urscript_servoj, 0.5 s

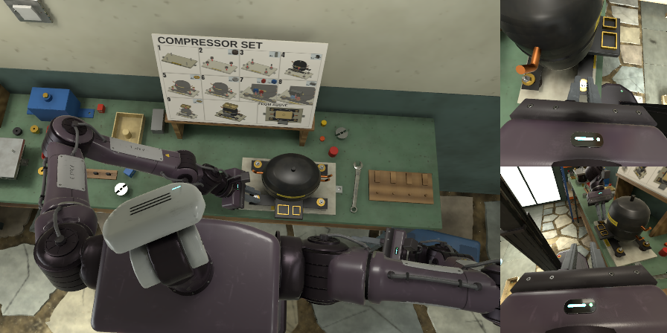R joints 22 110 -97 107 6 67 -157, 175 -368 190, 19 90 -40, 98 -21 0, 24. L joints 69 22 -123 100 -12 -10 -117, 329 -103 57, 0 -65 -76, -100 -1 0, 12. Torso joints 882. Base. Camera -10 -103 1339, 32 2 -95, 5 -100 0
servoj([0.3758, 1.9221, -1.7002, 1.8670, 0.1084, 1.1671, -2.7475]) # right
rq_move(199) # right
servoj([1.2113, 0.3826, -2.1391, 1.7454, -0.2166, -0.1771, -2.0425]) # left
rq_move(228) # left
set_torso([0.882])
set_base([0.000, 0.000, 0.0000])

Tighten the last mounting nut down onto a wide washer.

servoj([0.3751, 1.9233, -1.6992, 1.8691, 0.1076, 1.1657, -2.7478]) # right
servoj([1.2407, 0.3588, -2.1495, 1.7020, -0.2497, -0.0673, -2.0928]) # left
rq_move(195) # left
set_base([0.000, 0.000, 0.0001])
